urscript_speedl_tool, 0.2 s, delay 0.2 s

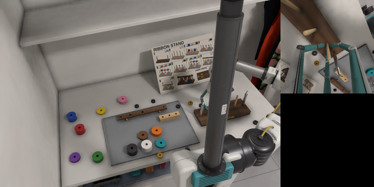R 324 1063 939, 0 100 0, -80 0 -60, 23, tips 0 -18 199, 15 10 199, -15 9 200. Base. Camera 1133, -5 70 71, 100 7 0

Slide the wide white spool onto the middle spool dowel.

speedl(in_tool([0.002, 0.002, -0.190, 0.03, 0.02, -0.26]), a=5)
rq_move(221)
set_thumb([0.000, 0.000, 0.000])
set_index([0.000, 0.000, 0.000])
set_middle([0.000, 0.000, 0.000])
set_base([0.000, 0.000, 0.00])
